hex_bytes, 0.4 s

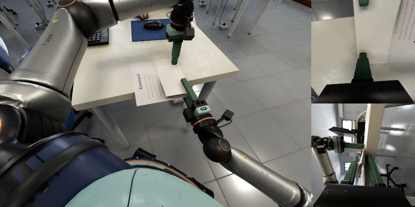R 99 337 306, -27 -1 96, -1 100 0, 30. L 78 330 433, -1 100 1, -97 0 -26, 0. Camera 1083, 0 83 56, 100 0 0

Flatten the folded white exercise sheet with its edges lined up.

7FF7DC8038008008006DF800800800800800800FF4
